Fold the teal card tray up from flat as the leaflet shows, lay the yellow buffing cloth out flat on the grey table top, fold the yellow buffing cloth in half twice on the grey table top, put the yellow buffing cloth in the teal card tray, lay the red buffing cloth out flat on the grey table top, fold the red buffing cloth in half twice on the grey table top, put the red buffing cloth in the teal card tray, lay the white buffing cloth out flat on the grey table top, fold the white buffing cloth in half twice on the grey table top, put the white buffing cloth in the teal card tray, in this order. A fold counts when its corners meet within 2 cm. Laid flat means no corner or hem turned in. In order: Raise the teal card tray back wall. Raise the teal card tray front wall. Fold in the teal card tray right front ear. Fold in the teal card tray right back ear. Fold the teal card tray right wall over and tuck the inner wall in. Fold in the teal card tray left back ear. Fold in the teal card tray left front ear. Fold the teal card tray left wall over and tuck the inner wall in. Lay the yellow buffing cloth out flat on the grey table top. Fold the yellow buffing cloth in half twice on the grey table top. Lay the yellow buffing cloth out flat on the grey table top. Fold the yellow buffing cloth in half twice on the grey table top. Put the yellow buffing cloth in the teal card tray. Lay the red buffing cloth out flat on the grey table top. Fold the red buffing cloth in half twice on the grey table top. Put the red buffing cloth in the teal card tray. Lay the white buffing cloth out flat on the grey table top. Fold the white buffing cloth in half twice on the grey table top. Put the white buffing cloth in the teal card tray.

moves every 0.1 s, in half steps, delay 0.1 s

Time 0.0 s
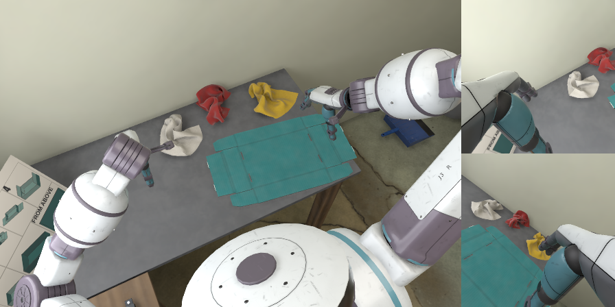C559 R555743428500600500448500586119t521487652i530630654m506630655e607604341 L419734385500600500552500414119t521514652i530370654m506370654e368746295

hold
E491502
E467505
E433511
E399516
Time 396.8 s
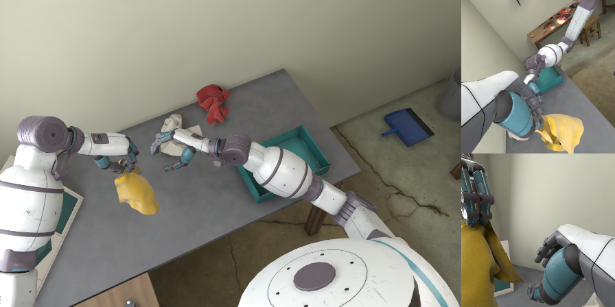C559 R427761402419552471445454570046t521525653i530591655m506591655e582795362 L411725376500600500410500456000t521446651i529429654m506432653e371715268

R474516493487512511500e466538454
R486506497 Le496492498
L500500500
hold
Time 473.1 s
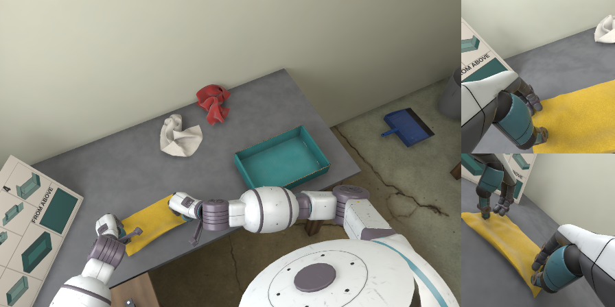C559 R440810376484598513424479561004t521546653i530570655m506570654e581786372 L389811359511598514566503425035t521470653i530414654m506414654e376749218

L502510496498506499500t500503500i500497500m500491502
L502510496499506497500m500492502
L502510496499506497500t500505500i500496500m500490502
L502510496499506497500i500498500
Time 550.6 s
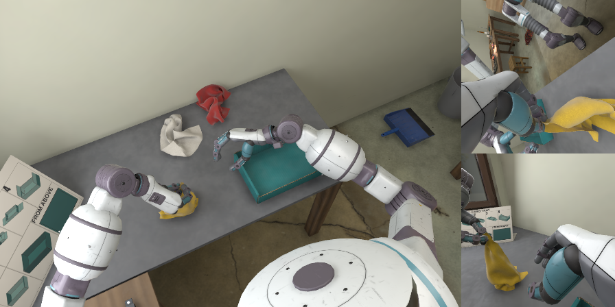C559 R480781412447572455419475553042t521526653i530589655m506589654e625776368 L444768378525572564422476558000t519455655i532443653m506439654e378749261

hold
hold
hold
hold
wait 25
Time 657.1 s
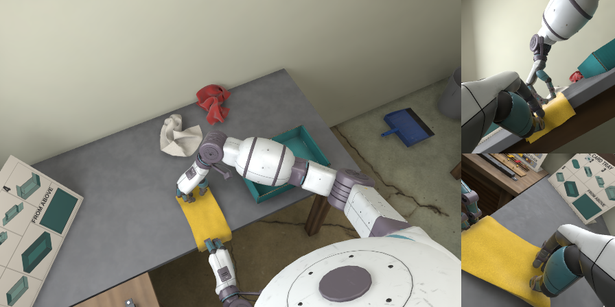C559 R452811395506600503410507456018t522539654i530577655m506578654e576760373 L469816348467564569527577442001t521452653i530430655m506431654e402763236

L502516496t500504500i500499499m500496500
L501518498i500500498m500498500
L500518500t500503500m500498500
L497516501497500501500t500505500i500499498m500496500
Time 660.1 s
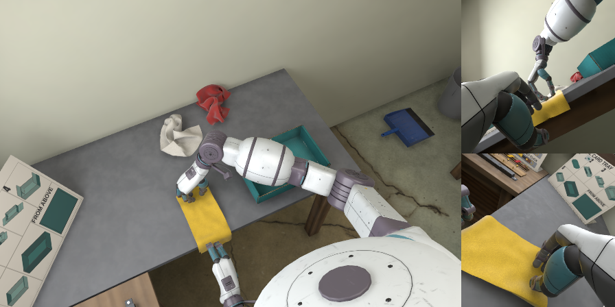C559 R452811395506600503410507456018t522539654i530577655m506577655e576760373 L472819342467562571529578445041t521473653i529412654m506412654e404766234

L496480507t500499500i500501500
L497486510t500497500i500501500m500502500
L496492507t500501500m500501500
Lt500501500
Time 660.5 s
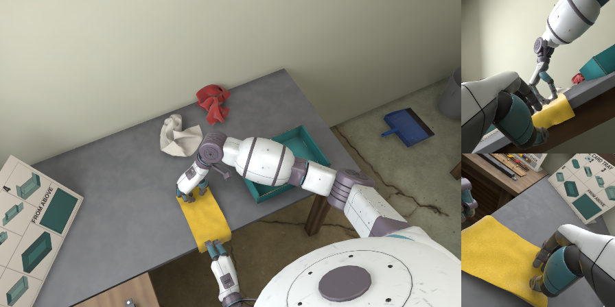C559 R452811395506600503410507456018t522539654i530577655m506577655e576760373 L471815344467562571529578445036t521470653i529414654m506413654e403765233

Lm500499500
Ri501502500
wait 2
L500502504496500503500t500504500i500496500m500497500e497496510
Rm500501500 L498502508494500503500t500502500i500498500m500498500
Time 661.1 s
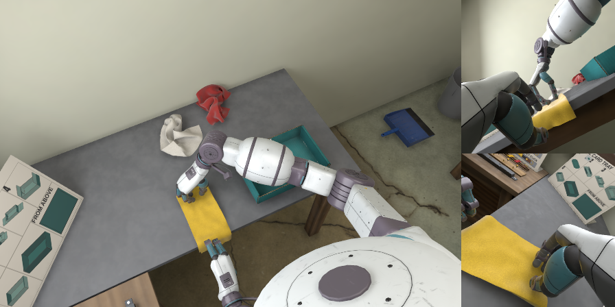C559 R452811395506600503410507456019t522539654i530578654m506577655e576760373 L471814344467562571529578445037t521471653i529414654m506413654e403765233

Ri500501501 L497502510495500502500t500505500i500495500m500496500
L497506510t500501500i500498500m500499500
Ri499501501 L495506509t500504500i500496500m500496500
Ri499501500 L496506507t500501500i500499500m500499500
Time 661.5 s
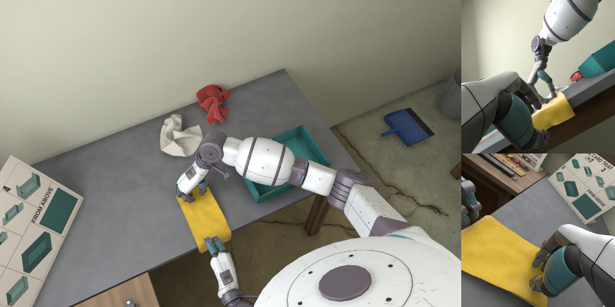C559 R452811395506600503410507456019t522539654i530578655m506578655e576760373 L471815346466564569528577442045t521475653i529409654m506409654e403764236

L498506508t500505500i500496500m500496500
L497508510t500502500i500499500m500499500
L496508511t500504500i500496500m500496500
L496508511t500501500i500499500m500499500
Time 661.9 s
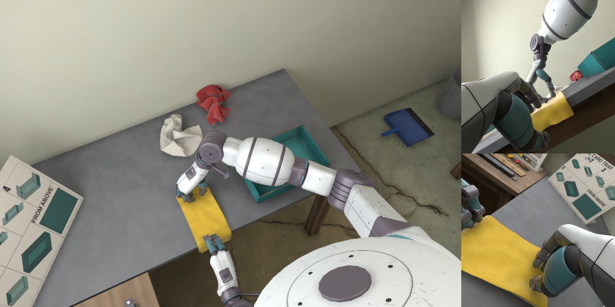C559 R452811395506600503410507456019t522539654i530578654m506578655e576760373 L470817347466564569528577442052t521478653i530406654m506406655e403765236

L495508513t501504500i500496500m500496500
Rm500499500 L495510513t501501500i500499500m500499500
L497510514t500504500i500496500m500496500
L497510514t500507500i500494500m500493500e500498513
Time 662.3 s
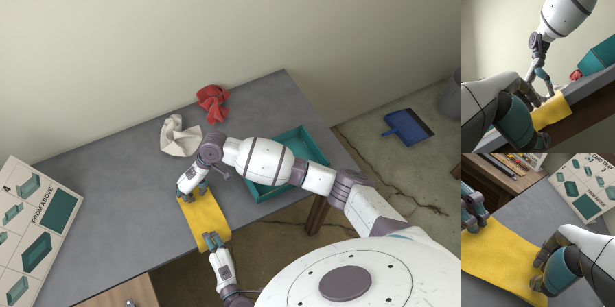C559 R452811395506600503410507456019t522539654i530578654m506578655e576760373 L469818350466564569528577442058t521481653i530403654m506403655e404765237

L491508520t500510500i500490500m500490500
L487506527t500511500i500489500m500490500
Ri501501501m500501500 L486504529t500511500i500489500m500490500
L486502529t500509500i500492500m500492500
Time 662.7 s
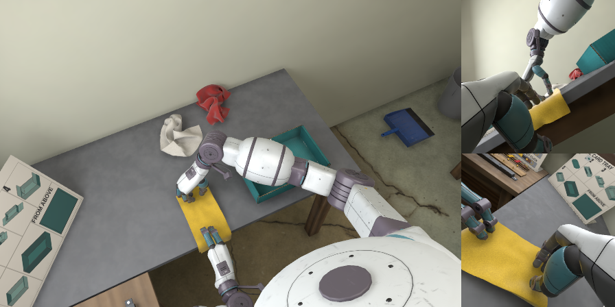C559 R452811395506600503410507456018t522539654i530578654m506577655e576760373 L467820354466564569528577442078t521491653i530393655m506393655e404765240

L488498523t500505500
Ri500501500 L491496516
L495496509e493494508
hold
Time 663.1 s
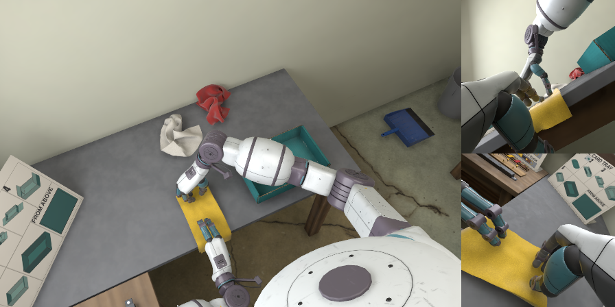C559 R452811395506600503410507456019t522539654i530577655m506578655e576760373 L465820359467564569528577442094t521499653i530385655m506385655e404764242

hold
hold
L498496499t500499500
L497492496t500495501i500503501m500501500
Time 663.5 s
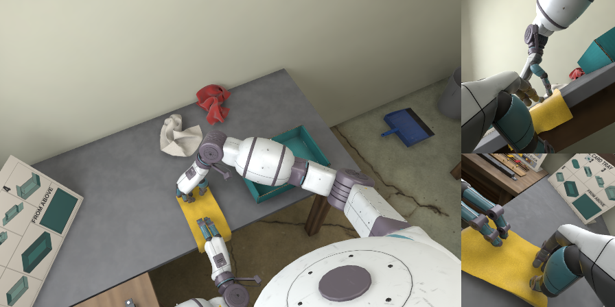C559 R452811395506600503410507456019t522539654i530577655m506578655e576760373 L465819359467564569528577442094t521499653i530385655m506385655e403764243

L499492497t500498500i500501500
L500494496t500496500i500504500m500505500
L502496496
L502496496t500496500i500505500m500505500
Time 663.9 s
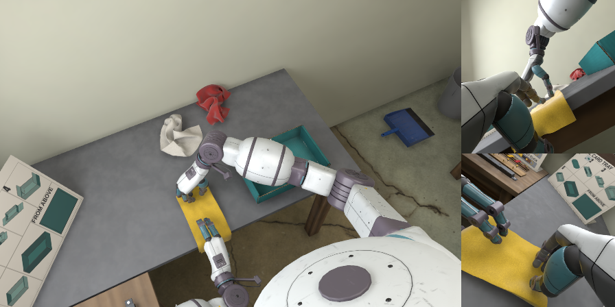C559 R452811395506600503410507456019t522539654i530577655m506578655e576760373 L465818358466564569528577442087t521495653i530388655m506388655e403763242

L503496495t500496500m500505500
L504496493t500495500i500505500m500505500
Ri499501500 L505498491i500504500m500505500
L505498491t500496500i500505500m500505500
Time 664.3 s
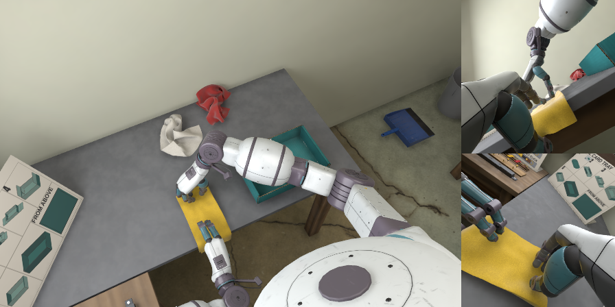C559 R452811395506600503410507456019t522539654i530577655m506578655e576760373 L465817357467564569528577442075t521490653i530394655m506395655e402763241

L505498491t500497500i500504500m500505500
L505498491t500495500i500505500m500505500
L505498491t500493500i500505500m500505500
Ri501501501 L503496490t500495500i500505500m500505500
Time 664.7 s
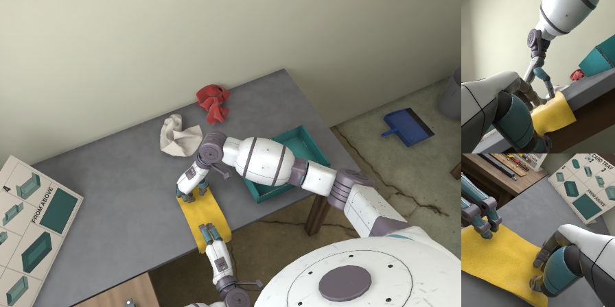C559 R452811395506600503410507456019t522539654i529577654m506578654e576760373 L466817355467564569528577442065t521485653i530399655m506400655e403764240

L505496491t500497500i500505500m500505500e496496500
L504496493t500496500i500505500m500505500
L503494495i500506500m500505500
L503494495t500495500i500506500m500505500
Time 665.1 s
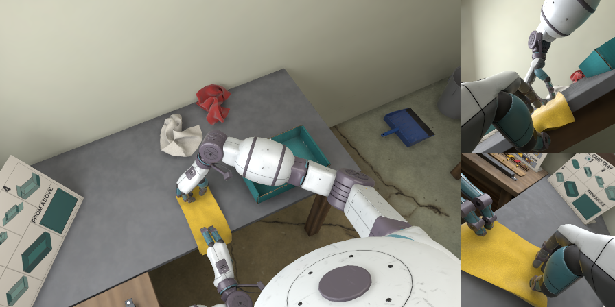C559 R452811395506600503410507456019t522539654i530577655m506578654e576760373 L467815353467564569528577442051t521479653i529407655m506408655e402763240

Ri500502500 L502496496t500496500i500506500m500505500
L502496496t500496500
Lt500495500
Lt500499500i500501500
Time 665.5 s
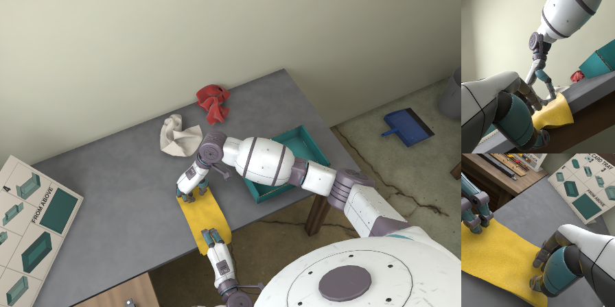C559 R452811395506600503410507456019t522539654i530578655m506578654e576760373 L468815352467564569528577442041t521474653i529413655m506413655e402763239

Lt500496499i500504499m500502499
Lt500498500i501500500m500501500
Lt500498500
Li500498500m500499500
hold
Lt500499500i500502500m500502500
L499502497i500501500m500500501
L501502494t500495499i500502500m500501500
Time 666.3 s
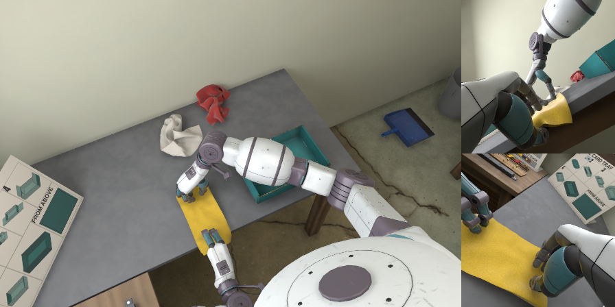C559 R452811395506600503410507456019t522539654i530578655m506578654e576760373 L468815352467564569528577442036t522471653i530414655m506414654e402763239

Lt500497500i500502500m500502500
L502498496t500496500i500505500m500506500
Lt500497500
L501498498t500496500i500505500m500506500
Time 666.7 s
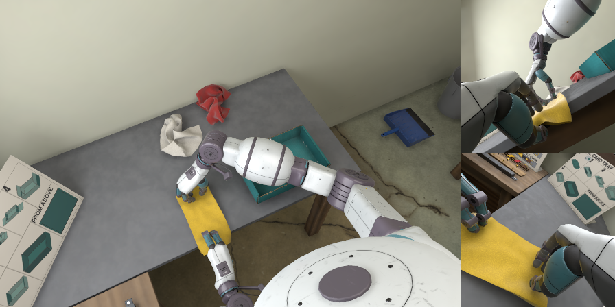C559 R452811395506600503410507456019t522539654i530578654m506578654e576760373 L468815351467564569528577442030t522467653i530417655m506417655e402763238

L499498497i500505500m500506500
L500498496t500496500i500505500m500506500
Lt499496500i500505500m500506500
Ri500501501 L501500498t499496500i500505500m500505499
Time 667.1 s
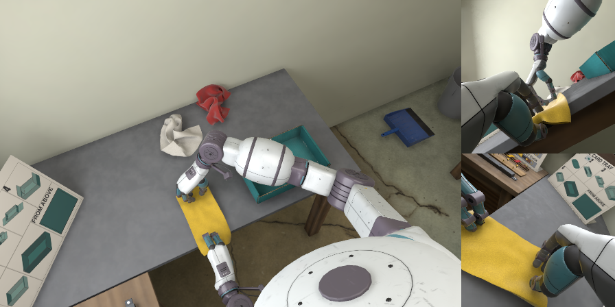C559 R452811395506600503410507456019t522539654i530578654m506578654e576760373 L468814351467564569528577442019t522463653i530423655m506424655e402763238

L501500498t500496500i500505500m500506499
L502498496t500496500i500505500m500505500
Lt500496500i500505500m500504500
Lt500496500i500506500m500505500
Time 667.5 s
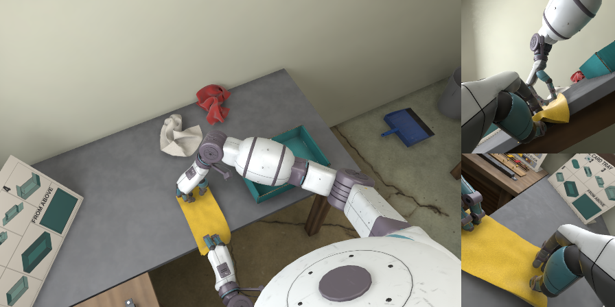C559 R452811395506600503410507456019t522539654i530577655m506578654e576760373 L469814350467564569528577442007t521458653i530429655m506431654e402763237

Lt500496500i500506500m500505500
Ri500502500 Lt500495500i500507499m500506499
Lt500495500i500506499m500502499
Lt500494500
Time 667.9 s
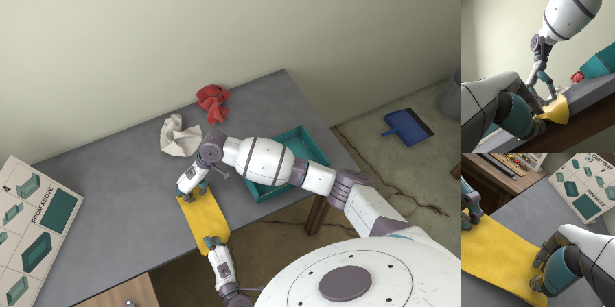C559 R452811395506600503410507456019t522539654i530577655m506578654e576760373 L469813350466564569528577442000t521455654i530435655m506434656e402763237

Lt500496499i500504499m500503499
Lt501492497i499507497m500506498
R500502500 Lt501488496i499510496m501508497
R501494503 L499496502498500499500t501487496i499510496
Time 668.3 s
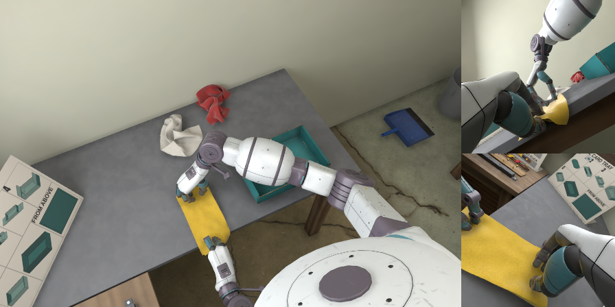C559 R452811395506600503410507456019t522539654i530578655m506578654e576760373 L469813350467564569528577442000t521454654i530435655m505434656e402763237

R503482504i500501500 L498488504495502497500
R505466507499502502500e511486513 L496478507489502494500e484482505
R508456511498502504500i500498500m500499500 L495468509486500492500
R516456516498502504500 L496464511486500492500
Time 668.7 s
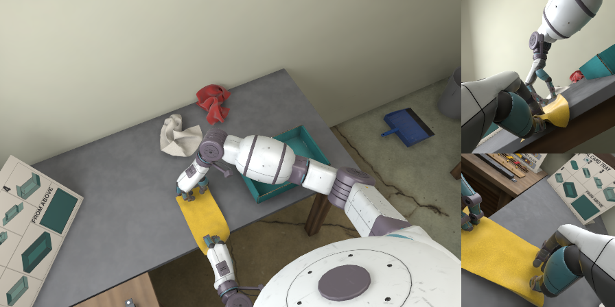C559 R453806396506600503410506457019t522539654i530579655m506578654e578758375 L468810351469568566529573438000t521454654i530435655m506439654e399760238

R528462520498500504500t500502500 L495464513485500494500
R535466524498500504500i500498500m500499500 L490466518483500493500e482476517
R540470526498500504500i500498500m500499500 L491468520482500490500
R540474526496500503500m500498500 L491472525481500490500
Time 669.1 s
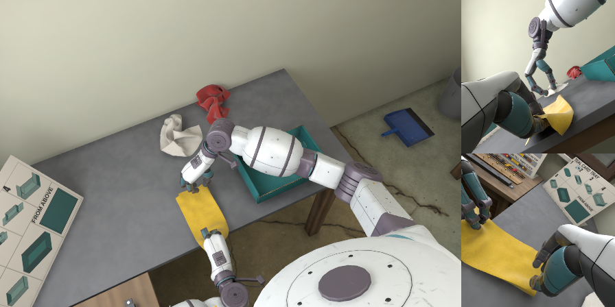C559 R458798400503600502410503457016t522540654i530576655m506577654e584755377 L467803354472577558533564430000t521454654i530435655m506439654e395756241

R539476528496500503500t500502500i500498500 L491472525480500491500
R539478528498500504500t500503499i500498499 L488472526481500492500e482474529
R542480527t500507498i500496498m500499499 L488476526482500490500
R544482528t499503500i500498500m500497500 L487476527481500489500
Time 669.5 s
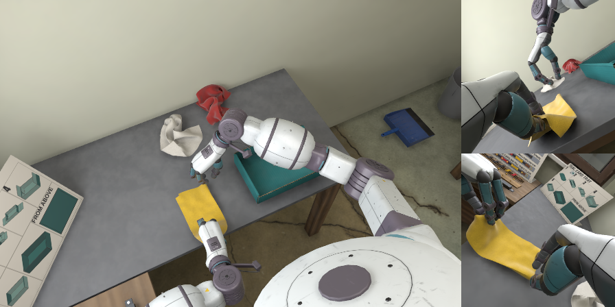C559 R466793405500600501410501457012t522542653i530574655m506575654e590754378 L465799358477585548536553423000t521454654i530435655m506439654e393752245

R543482530t499500500i500500501m500499500 L488478530480500491500
R542484532t500503499i500498500m500499500 L486482531480500491500
R542488532t500501500i500499500m500498500 L486486531480500491500e489472533
R536490526t500502501i500496500m500496500 L485488528482500490500
